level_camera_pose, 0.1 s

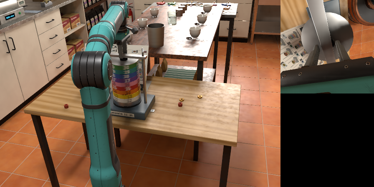R -120 548 1382, 0 100 0, -32 0 -95, 44. Base. Camera 876, -3 49 87, 100 6 0
R470637596500600500468500405044 B500500500

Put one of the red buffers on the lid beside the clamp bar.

R469632595
